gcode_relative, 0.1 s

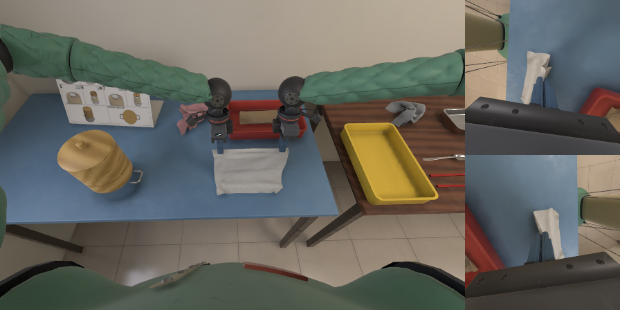R 572 -176 163, -23 0 -97, -97 -4 23, 2. L 564 42 164, -23 -1 -97, 97 4 -23, 2. Base. Head 0 55. Camera 137 -1 751, 57 0 -82, 0 -100 0

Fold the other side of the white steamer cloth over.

T1 G91 G1 X7.1 Y0.3 Z-6.8 A0.1 B-0.9 C0.1 S1.3
T2 G91 G1 X7.9 Y0.6 Z-7.5 A0.5 B-0.6 C0.0 S0.6
